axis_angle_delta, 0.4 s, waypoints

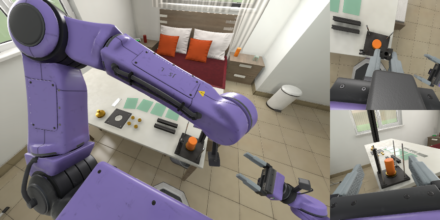R 356 -228 189, 28 96 4, 96 -28 0, 94. L 373 -28 350, 50 -3 -86, 3 -100 5, 22. Base. Camera 120 29 694, 58 25 -77, 39 -92 0

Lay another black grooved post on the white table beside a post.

right position: 0.0 0.1 0.0
left position: 7.7 15.6 -1.0; rotation: -0.57 0.58 0.58 21.0; gripper: 0.0
base: 0.0 0.0 0.0
